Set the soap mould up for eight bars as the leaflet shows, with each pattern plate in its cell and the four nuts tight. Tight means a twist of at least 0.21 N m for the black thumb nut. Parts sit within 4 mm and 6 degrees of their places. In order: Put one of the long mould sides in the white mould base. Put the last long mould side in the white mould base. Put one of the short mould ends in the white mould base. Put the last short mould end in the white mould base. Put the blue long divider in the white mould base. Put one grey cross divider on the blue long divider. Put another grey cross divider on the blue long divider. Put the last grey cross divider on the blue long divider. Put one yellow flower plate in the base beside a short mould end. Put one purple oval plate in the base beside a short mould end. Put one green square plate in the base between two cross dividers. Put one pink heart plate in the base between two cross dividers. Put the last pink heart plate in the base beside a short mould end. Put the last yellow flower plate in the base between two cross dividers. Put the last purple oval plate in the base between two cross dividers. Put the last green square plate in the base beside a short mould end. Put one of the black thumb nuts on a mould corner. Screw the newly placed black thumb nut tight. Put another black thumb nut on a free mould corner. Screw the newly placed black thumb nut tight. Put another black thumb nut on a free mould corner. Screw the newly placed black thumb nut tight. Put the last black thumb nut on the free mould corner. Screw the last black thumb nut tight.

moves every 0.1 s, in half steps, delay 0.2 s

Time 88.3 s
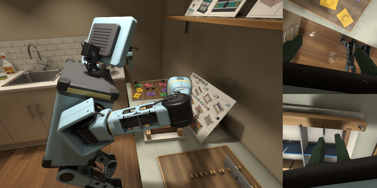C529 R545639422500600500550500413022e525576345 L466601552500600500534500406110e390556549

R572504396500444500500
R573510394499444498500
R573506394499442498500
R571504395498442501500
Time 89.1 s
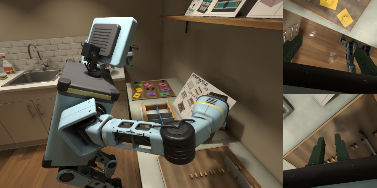C529 R578641376499600501598501481022e520584324 L466601552500600500534500406110e390556549

R560518414500466500500
R544518438499478498500
R526512465499486498500
R510504486
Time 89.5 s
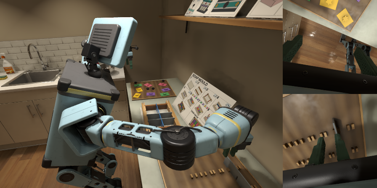C529 R592645355499600501599501511022e521588325 L466601552500600500534500406110e390556549

hold
hold
hold
R500516500
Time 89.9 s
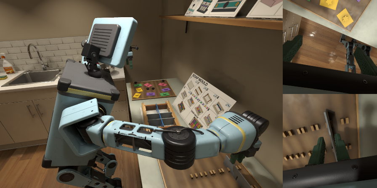C529 R594646352499600501599500516022e521589325 L466601552500600500534500406110e390556549

R500532500
R500538500
R500532500
R500528500
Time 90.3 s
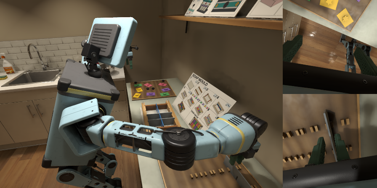C529 R594651352500600501599500515022e522591325 L466601552500600500534500406110e390556549

R500524500
R500514500
R500506500
hold
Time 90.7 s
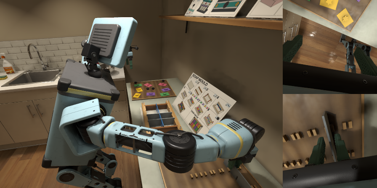C529 R594656352500600501599500515022e522593325 L466601552500600500534500406110e390556549

hold
R500500500500500500478
hold
hold
hold
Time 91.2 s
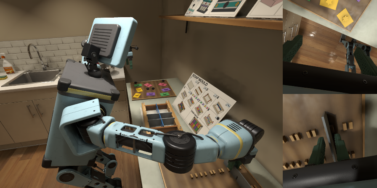C529 R594656352500600501599500515013e522593325 L466601552500600500534500406110e390556549

hold
hold
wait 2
R500496500
R500484500
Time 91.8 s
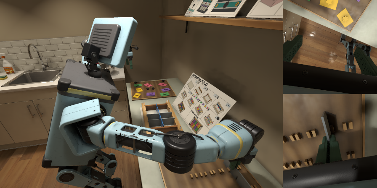C529 R594656352500600501599500515003e522593325 L466601552500600500534500406110e390556549

R500468500
R501442502
R499418503500502500500
R492402514500506500500e495450503
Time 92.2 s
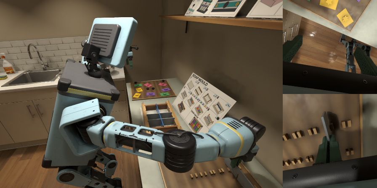C529 R594649352500600501599500515003e522591325 L466601552500600500534500406110e390556549

R481400533500514500500
R461432566500528500500
R443476594501540502500
R436498605501544502500
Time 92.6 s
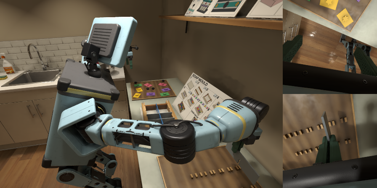C529 R589630360500600501600500503003e520581325 L466601552500600500534500406110e390555549

R435500608500546500500
R435500608500548500500e507482526
R435500608501548502500e510482536
R435502608501546502500e512486542
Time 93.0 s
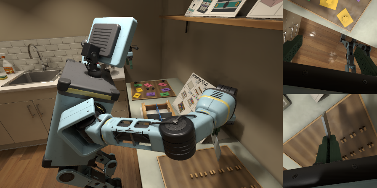C529 R575629383500600500595500469003e521578328 L466601552500600500534500406110e390555549

R435500608500546500500e512482549
R435502608500548500500e513484560
R435502608501548502500e512486565
R434502607501546502500e508482570
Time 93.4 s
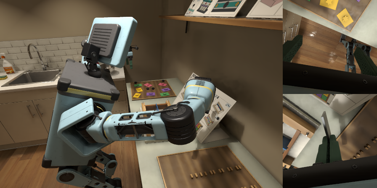C529 R560630407500600500578500437003e523574339 L466601552500600500534500406110e390555549

R436498605500546500500
R436500605500546500500
R435500608500548500500
R437500607500548500500
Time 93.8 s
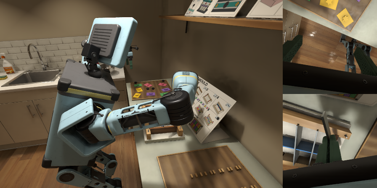C529 R546630431500600500552500414003e525571357 L466601552500600500534500406110e390555549

R438500604500546500500e485488594
R443504594502540499500e481488587
R453510576502534499500e482496574
R472520546500522500500e491508546
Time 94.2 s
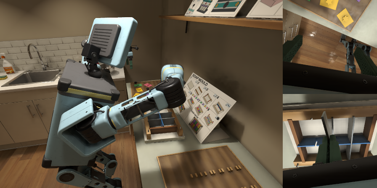C529 R531631455500600499517499401003e522568377 L466601552500600500534500406110e390556549

R488530522501510502500e498512523
R497522507e501508509
Re500500500
hold
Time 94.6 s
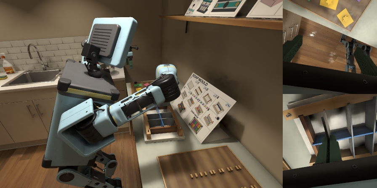C529 R528635460499600500509500400003e520570384 L466601552500600500534500406110e390556549

hold
R500500500
R500504500
R500506500
R498506501
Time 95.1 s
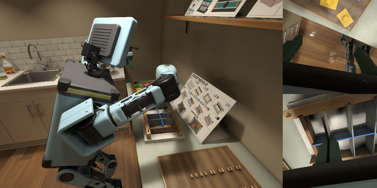C529 R528636460499600500509500400003e520570384 L466601552500600500534500406110e390555549

R498506501
R500510500
R500510500
R500510500
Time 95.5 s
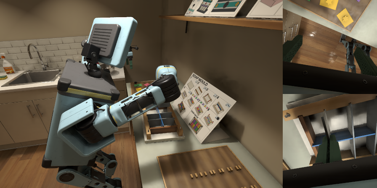C529 R528637460500600500510500400003e521571384 L466601552500600500534500406110e390555549

R500510500
R500512500
R500512500
R500510500
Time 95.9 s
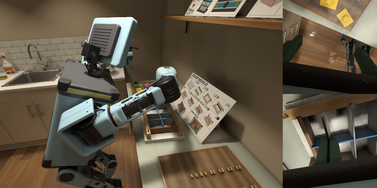C529 R528639460500600500510500400003e521572384 L466601552500600500534500406110e390555549

R500510500
R500510500
R500510500
R500510500
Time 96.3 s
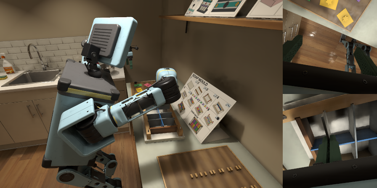C529 R528642460499600500509500400003e521573384 L466601552500600500534500406110e390555549

R500510500
R500510500
R500510500
R500510500
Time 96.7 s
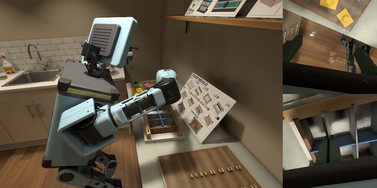C529 R528644460500600500510500400003e522574385 L466601552500600500534500406110e390555549

R500510500
R500510500
R500510500
R500512500
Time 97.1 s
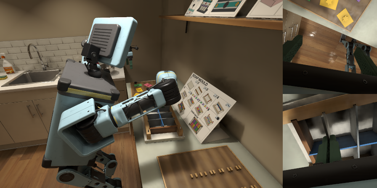C529 R528646460500600500509500400003e522575385 L466601552500600500534500406110e390555549

R499512498
R499510498
R500510500
R500510500
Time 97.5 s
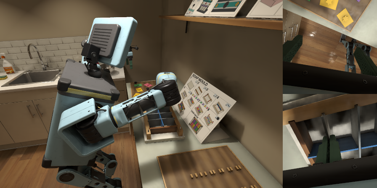C529 R528649460500600500510500400003e522577385 L466601552500600500534500406110e390555549

R500510500
R500510500
R500508500
hold
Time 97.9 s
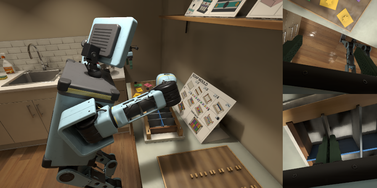C529 R528651460500600500510500400003e522578385 L466601552500600500534500406110e390555549

hold
R500500500500500500519
hold
hold
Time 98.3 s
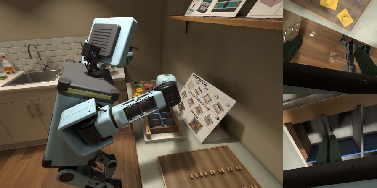C529 R528652460500600500509500400009e522578385 L466601552500600500534500406110e390555549

hold
hold
hold
hold
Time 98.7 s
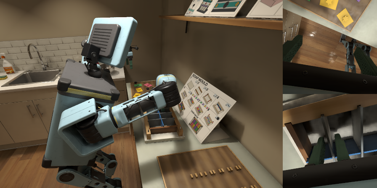C529 R528652460500600500509500400022e522578385 L466601552500600500534500406110e390555549

R500498500
R500492500
R500470500
R500446496
R503428470
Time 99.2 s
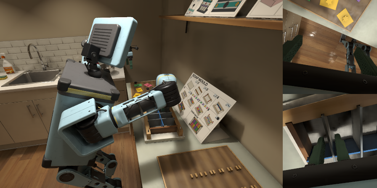C529 R528647460500600500509500400022e522577385 L466601552500600500534500406110e390555549

R507424439
R512444406
R515468383
R514478374
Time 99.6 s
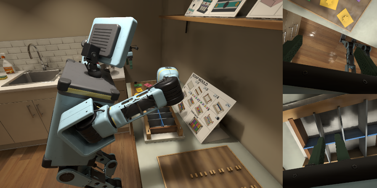C529 R530634444500600500509500400022e523568371 L466601552500600500534500406110e390555549

R513480372e490484377
R513482372
R513480372
R514480374
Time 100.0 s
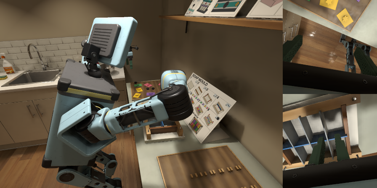C529 R533629416500600501510500400022e521565344 L466601552500600500534500406110e390555549

R516480373
R516482373
R516482373e446524397
R514482374e440524407
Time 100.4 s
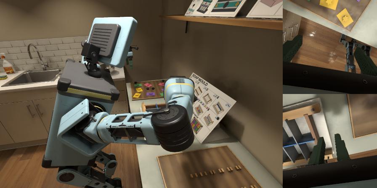C529 R536625392500600501510501400022e513569318 L466601552500600500534500406110e390555549

R514482381
R510486407
R508490436
R505496466
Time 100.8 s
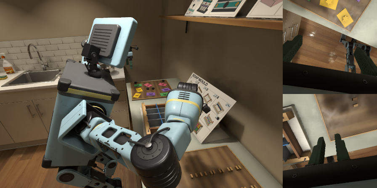C529 R538621367500600501510501400022e501576300 L466601552500600500534500406110e390556549

hold
hold
hold
hold
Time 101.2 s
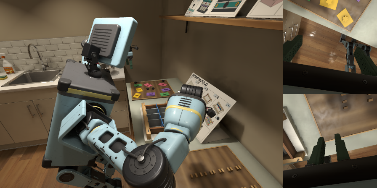C529 R539621363500600500510500400022e499577298 L466601552500600500534500406110e390556549

L498500501
L498500504500498500500
L495502508499494498500
L490502511499492498500
L488502515499490498500e486504500
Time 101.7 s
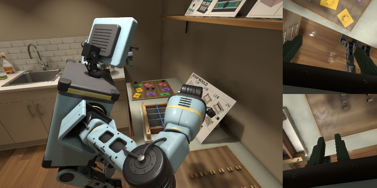C529 R539621363500600500510500400022e499577298 L466601553501600500535500407110e389556550

L484504517499486498500e483504499
L482504520498484497500e480512503
L480508522498482497500e477518505
L479510523496480498500e476518503
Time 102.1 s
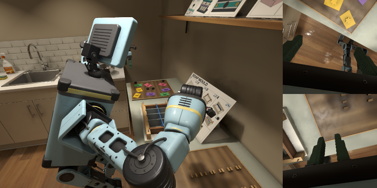C529 R539621363500600500510500400022e499577298 L462602557503600499545498411110e385558550

L477512524496480498500e476522503
L477514524495478496500e474526504
L477518524493476497500
L477522524493476497500
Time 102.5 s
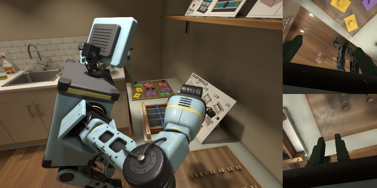C529 R539621363500600500510500400022e499577298 L457605562506600496558493419110e380564551

L480526522492476498500
L484528519492476498500e483536506
L486530516492476498500e486540508
L490534514490476499500e489544509
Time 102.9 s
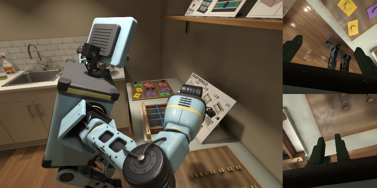C529 R539621363500600500510500400022e499577298 L453610567509599491572488432110e375571552

L495536510490478499500e496540509
L500538504488480500500e499544510
L507534500489480502500e505546511
L513536499489482502500e512542512
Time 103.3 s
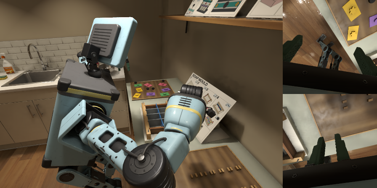C529 R539621363500600500510500400022e499577298 L452618569512598485582482446110e374581554

L517536497491484501500e514540510
L521534492492484503500e519538512
L526528489493486504500e525534513
L530526488494488506500e531530512
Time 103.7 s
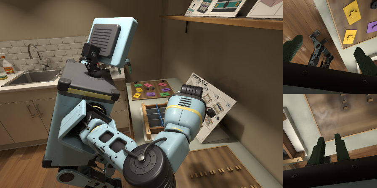C529 R539620363500600500510500400022e499577298 L456626568513597479590480461110e377590557

L534524486496488505500
L534518486499490506500
L534512486501490506500e537516510
Re498494501 L535510485501490506500e537504507
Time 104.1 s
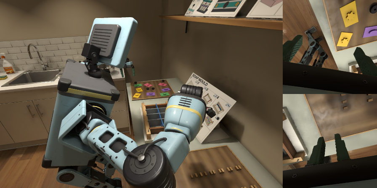C529 R539621363500600500510500400022e499577298 L462631565511597477593482468110e384596559

L535506485501492506500e536500508
L535502488504494507500e537498507
L533500489506494506500e535494507
L531494490508492505500e534490505
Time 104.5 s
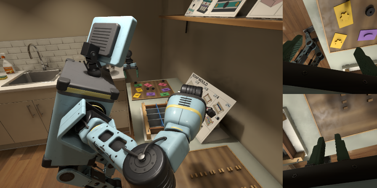C529 R539621363500600500510500400022e499577298 L471632562506598480596488474110e393596561

L528492492508492505500e528486504
L525490494509494504500e527484502
L521490496510494505500e524484501
L518490496510494505500e526486500
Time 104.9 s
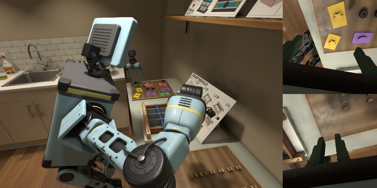C529 R539621363500600500510500400022e499577298 L477631560504599486597493478110e399593561

L518488498509494504500e522486501
L514490500508494502500e517482501
L512488500508494502500e514484500
L510488501508494502500e514486500
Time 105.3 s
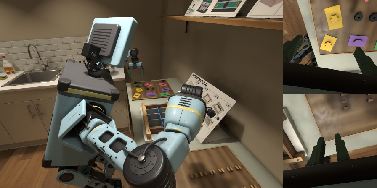C529 R539621363500600500510500400022e499577298 L480628560502600493598497483110e404590561

Re500500500 L508492502507496503500e511486498
L506494501506496501500e508488497
L504494500
L503494501503498501500
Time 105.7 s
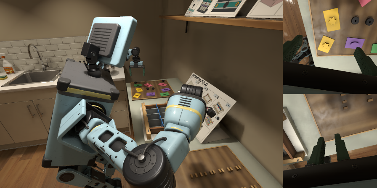C529 R539621363500600500510500400022e499577298 L482626560500600499599500487110e407587561

hold
hold
hold
B499501497
B497505487
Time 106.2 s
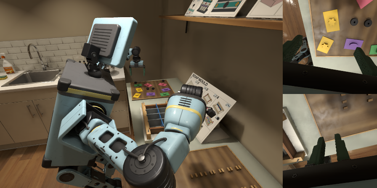C529 R539621363500600500510500400022e499577298 L482626561500600500599500488110e407587561

B495510473
B493516458
B490521446
B489524437
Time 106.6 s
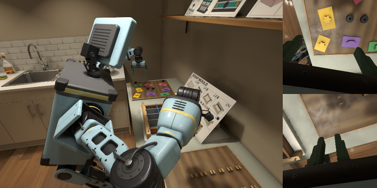C529 R532621356500600500502500400022e487577295 L490626557500600500598500480110e415587564

B488526432
B488527430
B488526431
B489524436
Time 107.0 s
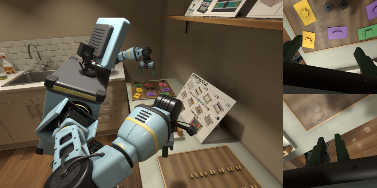C529 R509621342500600500482500402022e453577291 L510626548500600500592500461110e438587569

B490521445
B492516456
B495511469
B498506484
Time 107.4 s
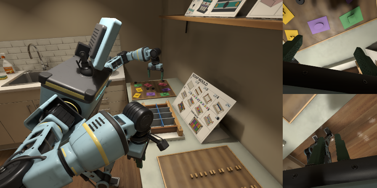C529 R488620334500600500465500406022e424577293 L524626536500600500584500445110e457587569

hold
hold
hold
hold
